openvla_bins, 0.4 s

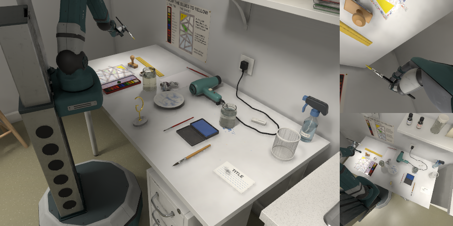R -274 -508 1597, 58 -46 67, -59 32 74, 3, tips 15 37 124, 24 54 126, 7 55 125. Base. Camera 717, 1 -81 -58

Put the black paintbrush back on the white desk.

137 127 126 121 125 170 0 128 128 128 128 128 128 128 128 128 128 128 128
